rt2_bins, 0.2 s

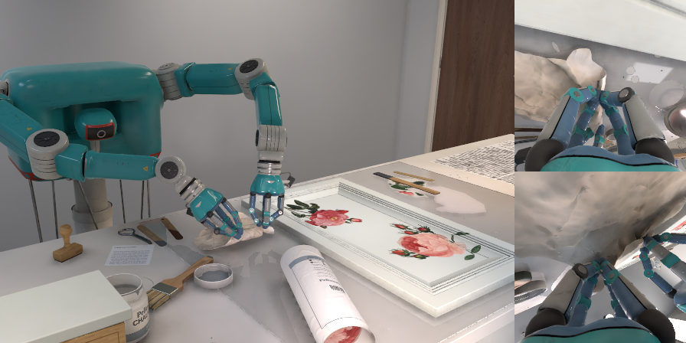R 619 150 42, 54 50 -68, 38 57 73, 0, tips 0 -4 125, 4 0 127, 0 7 125, -8 0 127. L 607 244 36, 16 -19 -97, 55 83 -7, 0, tips 0 2 118, 3 0 118, 0 -8 122, -6 0 121. Camera 1605 -476 566, -78 54 -30, 57 82 1

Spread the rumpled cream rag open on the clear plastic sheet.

0 125 128 134 126 133 130 255 128 128 128 128 128 128 128 128 128 128 128 128 125 128 133 127 127 128 255 128 128 128 128 128 128 128 128 128 128 128 128
